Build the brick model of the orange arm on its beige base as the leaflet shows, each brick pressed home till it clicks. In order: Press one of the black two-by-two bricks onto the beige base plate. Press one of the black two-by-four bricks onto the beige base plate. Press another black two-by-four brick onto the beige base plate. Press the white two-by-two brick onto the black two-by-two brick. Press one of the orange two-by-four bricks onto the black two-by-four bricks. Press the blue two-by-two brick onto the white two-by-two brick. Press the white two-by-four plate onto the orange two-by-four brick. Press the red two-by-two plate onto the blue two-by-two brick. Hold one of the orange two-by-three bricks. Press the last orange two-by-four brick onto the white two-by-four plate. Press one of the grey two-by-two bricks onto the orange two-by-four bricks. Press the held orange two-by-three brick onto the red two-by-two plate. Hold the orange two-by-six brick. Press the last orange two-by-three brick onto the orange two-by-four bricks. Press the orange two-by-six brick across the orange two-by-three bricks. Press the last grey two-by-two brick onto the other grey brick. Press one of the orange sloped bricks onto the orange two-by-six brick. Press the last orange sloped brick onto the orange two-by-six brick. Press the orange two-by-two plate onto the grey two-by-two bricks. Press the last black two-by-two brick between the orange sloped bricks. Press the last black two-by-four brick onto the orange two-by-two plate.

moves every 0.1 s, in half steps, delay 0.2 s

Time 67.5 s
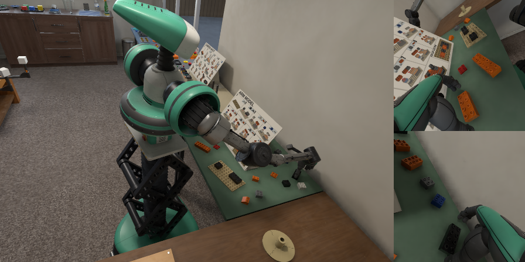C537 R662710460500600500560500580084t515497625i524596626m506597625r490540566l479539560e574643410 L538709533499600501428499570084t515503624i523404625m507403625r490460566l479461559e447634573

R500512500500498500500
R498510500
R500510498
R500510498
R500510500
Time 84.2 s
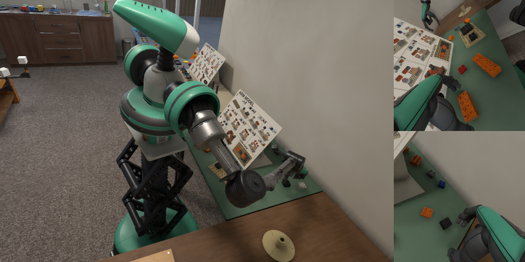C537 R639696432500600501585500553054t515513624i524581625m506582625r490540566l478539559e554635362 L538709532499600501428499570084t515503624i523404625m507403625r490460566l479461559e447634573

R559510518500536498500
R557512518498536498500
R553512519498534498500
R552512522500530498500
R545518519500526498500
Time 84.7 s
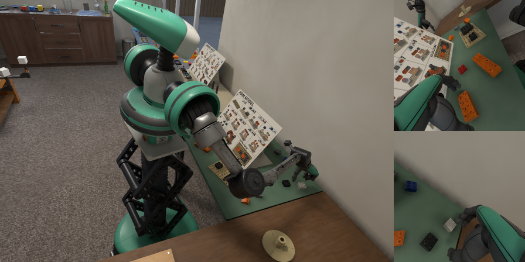C537 R653698436499600500597501526054t515513624i524581625m506582625r490540566l478539559e561647379 L538709533499600501428499570084t515503624i523404625m507403625r490460566l479461559e447634573

R534526515500522498500
R522530509500516498500
R513530505500510500500
R504526501
R500518500500502498500
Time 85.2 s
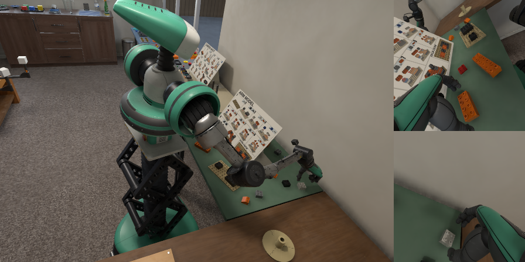C537 R662706440500600501600500507054t515513624i524581625m506582625r490540566l478539559e565650392 L538709533499600501428499570084t515503624i523404625m507403625r490460566l479461559e447634573

R498512500
hold
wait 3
R500500500
R500506500
R500510500
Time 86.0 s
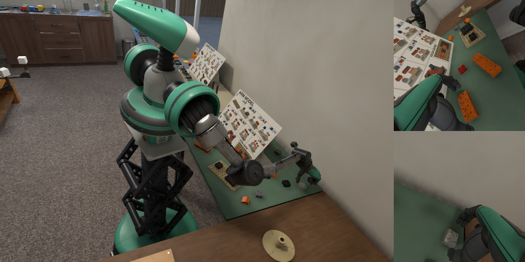C537 R662708440500600500600500507054t515513624i524581625m506582625r490540566l478539559e564651393 L538709533499600501428499570084t515503624i523404625m507403625r490460566l479461559e447634573

R500510500
R500510498
R500512498
R500512500498500500500
R500510500
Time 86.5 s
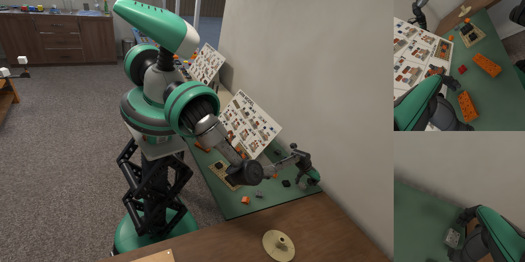C537 R662710439500600500600500507054t515513624i524581625m506582625r490540566l478539559e564652394 L538709533499600501428499570084t515503624i523404625m507403625r490460566l479461559e447634573

R500510500
R500512500
R500512500
R500512498
R500512498
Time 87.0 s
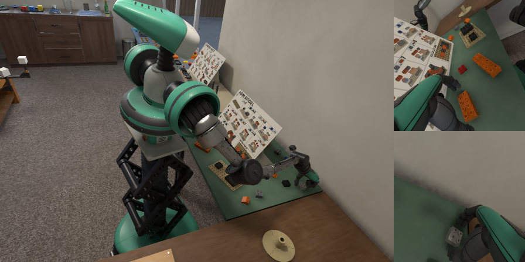C537 R662714439500600500600500507054t515513624i524581625m506582625r490540566l478539559e564652396 L538709533499600501428499570084t515503624i523404625m507403625r490460566l479461559e447634573

hold
R500502500
hold
R500500500500500502500
hold
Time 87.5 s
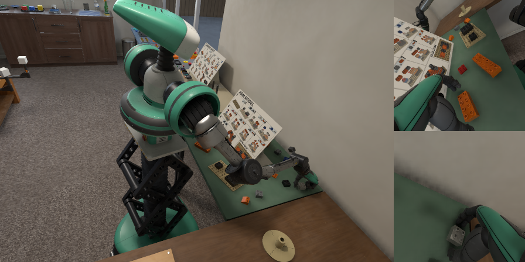C537 R662716439500600500600500507054t515513624i524581625m506582625r490540566l478539559e564652396 L538709533499600501428499570084t515503624i523404625m507403625r490460566l479461559e447634573

hold
Rt500503500i500497500m500498500
Rt500505500i500495500m500495500
Rt500505500i500495500
Rt500504500i500495500m500495500
Rt500504500i500495500m500495500
